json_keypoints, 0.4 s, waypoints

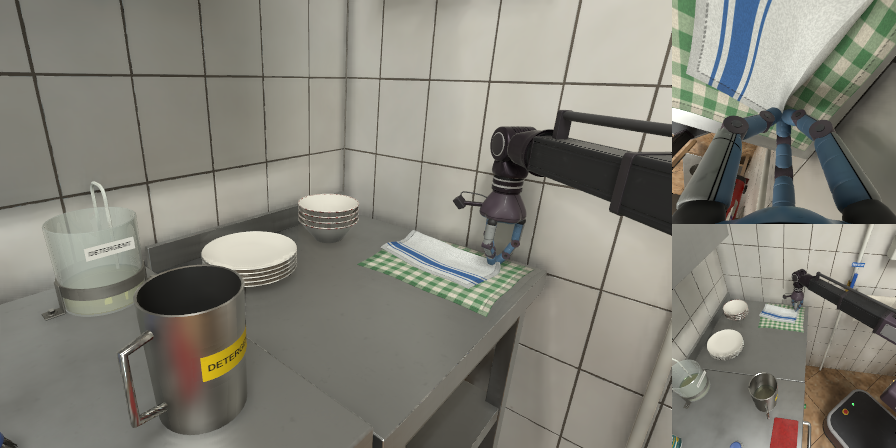R 855 74 884, 0 0 -100, 62 -78 0, 0, tips 0 -12 148, 5 3 149, -5 3 149. Camera 60 466 1254, 94 -5 -35, -4 -100 2
{"arm": {"points": [854.5, 73.8, 1004.5, 848.4, 81.7, 884.5, 860.9, 66.0, 884.5], "thumb": [0.0, -12.0, 147.7], "index": [5.2, 2.9, 148.9], "middle": [-5.4, 2.7, 149.2]}}

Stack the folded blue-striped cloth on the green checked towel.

{"arm": {"points": [859.7, 70.6, 1004.4, 852.9, 79.5, 884.4, 866.9, 61.8, 884.4], "thumb": [0.0, 0.4, 141.3], "index": [-11.7, -6.6, 138.0], "middle": [12.3, -6.5, 137.7]}}
